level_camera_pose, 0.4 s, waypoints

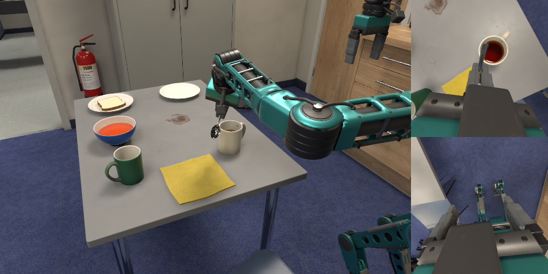R 484 271 902, 0 100 0, 92 0 39, 94. L 44 408 804, -5 89 46, 94 20 -28, 6. Camera 1307, -1 52 85, 100 1 0
R621568475500600500592500539094 L511602451495589546594520472006

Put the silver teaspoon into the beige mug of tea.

L517597461493573568600507503004
